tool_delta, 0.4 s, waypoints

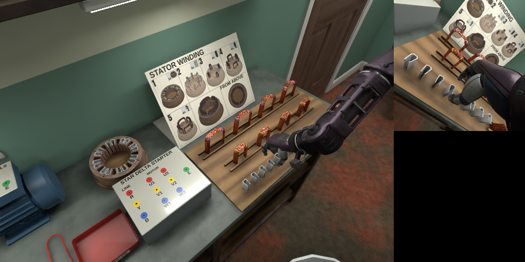R 214 597 417, 0 100 0, -62 0 78, 24, tips 12 14 105, 13 65 105, 5 37 63, -8 34 56, -18 33 50. Base. Camera 674, -3 74 67, 100 4 0

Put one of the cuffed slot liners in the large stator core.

R500499525500500500499t500500500i500500500m500500500r500500501l500500500
